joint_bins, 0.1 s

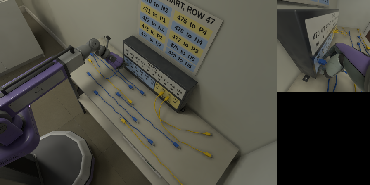R joints -21 89 85 -46 -64 120, 737 127 83, 59 15 -80, 26 -97 1, 9, tips 13 29 121, 15 72 123, 7 33 77, -8 28 70, -18 30 62. Torso joints 542. Base. Camera 379 -552 873, 33 46 -82, 85 -52 5

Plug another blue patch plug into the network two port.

129 128 128 128 129 127 29 128 128 128 128 127 128 128 128 128 128 127 128 128 128 132 128 128 128 128
